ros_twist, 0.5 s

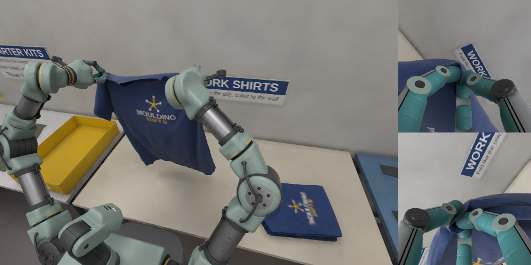R 530 -124 718, 92 16 -37, -39 11 -92, 8, tips 0 -11 148, -6 1 137, -16 9 148. L 527 251 718, 93 1 -37, 37 0 93, 0, tips 0 4 147, 11 -7 149, -5 -5 148. Base. Camera -82 -312 1045, 72 22 -66, 26 -97 -4

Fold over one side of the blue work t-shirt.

right_twist: {linear: {x: -0.027, y: 0.001, z: 0.118}, angular: {x: 0.00, y: 0.01, z: 0.00}}
right_gripper: {position: 0.000}
right_thumb: {thumb_x: 0.000, thumb_y: 0.000, thumb_z: 0.000}
right_index: {index_x: 0.000, index_y: 0.000, index_z: 0.000}
right_middle: {middle_x: 0.000, middle_y: 0.000, middle_z: 0.000}
left_twist: {linear: {x: -0.025, y: 0.001, z: 0.117}, angular: {x: 0.00, y: 0.01, z: 0.00}}
left_gripper: {position: 0.041}
left_thumb: {thumb_x: 0.000, thumb_y: 0.000, thumb_z: 0.000}
left_index: {index_x: 0.000, index_y: 0.000, index_z: 0.000}
left_middle: {middle_x: 0.000, middle_y: 0.000, middle_z: 0.000}
cmd_vel: {linear: {x: 0.002, y: 0.000}, angular: {z: 0.000}}
